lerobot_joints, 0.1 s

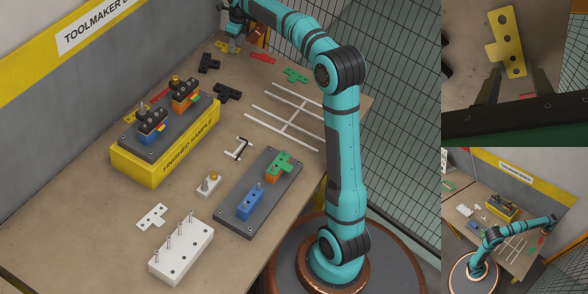R joints 38 19 85 0 76 144, 680 -480 20, 0 1 -100, -4 -100 -1, 44. Camera 147 1043 1292, 22 -62 -76, -91 -41 7
{"j1.pos": 37.9, "j2.pos": 19.2, "j3.pos": 84.8, "j4.pos": 0.3, "j5.pos": 76.1, "j6.pos": 144.2, "grip.pos": 40}

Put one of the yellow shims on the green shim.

{"j1.pos": 37.9, "j2.pos": 19.3, "j3.pos": 84.7, "j4.pos": 0.3, "j5.pos": 76.0, "j6.pos": 144.2, "grip.pos": 40}
